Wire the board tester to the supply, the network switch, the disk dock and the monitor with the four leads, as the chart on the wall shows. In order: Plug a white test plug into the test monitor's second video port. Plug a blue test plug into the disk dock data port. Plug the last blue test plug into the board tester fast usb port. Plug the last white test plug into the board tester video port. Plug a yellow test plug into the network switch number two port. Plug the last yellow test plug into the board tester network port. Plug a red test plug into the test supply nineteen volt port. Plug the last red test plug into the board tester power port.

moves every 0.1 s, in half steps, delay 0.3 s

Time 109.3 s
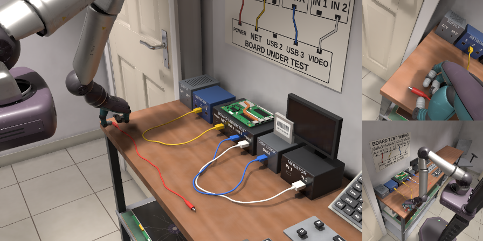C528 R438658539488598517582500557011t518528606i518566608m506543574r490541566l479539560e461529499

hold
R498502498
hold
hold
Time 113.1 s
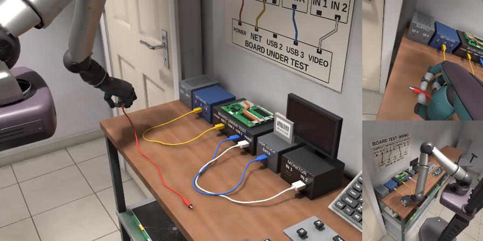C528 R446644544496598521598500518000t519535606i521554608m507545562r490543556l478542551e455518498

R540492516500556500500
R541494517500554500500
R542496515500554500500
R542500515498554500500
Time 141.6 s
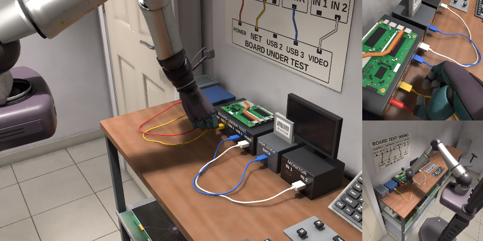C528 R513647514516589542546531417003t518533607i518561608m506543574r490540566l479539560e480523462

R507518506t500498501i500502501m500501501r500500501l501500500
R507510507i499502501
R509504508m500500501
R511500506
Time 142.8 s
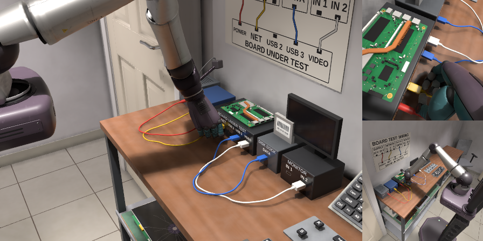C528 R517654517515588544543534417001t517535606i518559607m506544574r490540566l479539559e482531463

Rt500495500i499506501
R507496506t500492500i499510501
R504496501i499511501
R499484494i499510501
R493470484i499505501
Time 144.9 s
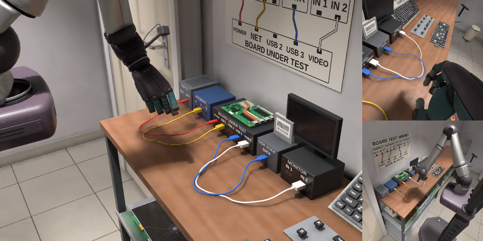C528 R485619484522595519548506412015t518526607i517568608m506544574r490540566l479539559e459493455

R475480472e476482489
hold
R493494493
hold
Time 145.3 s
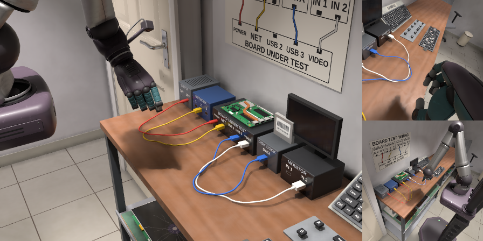C528 R477613476523596514548501412015t518526607i517568608m506544574r490540566l479539559e452486452

hold
hold
hold
hold
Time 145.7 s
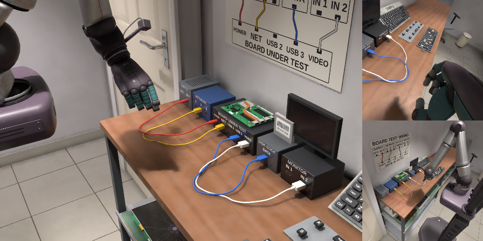C528 R476612475523597513548501412015t518526607i517568608m506544574r490540566l479539559e450485451

hold
hold
hold
hold
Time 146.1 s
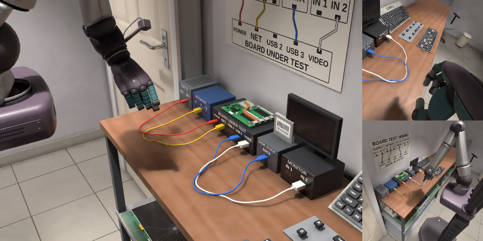C528 R476612475523597513548501412015t518526607i517568608m506544574r490540566l479539559e450485451

hold
hold
hold
hold
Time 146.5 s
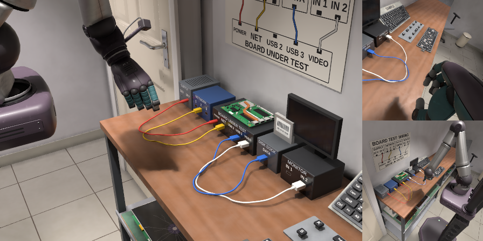C528 R476612475523597513548501412015t518526607i517568608m506544574r490540566l479539559e450485451

done
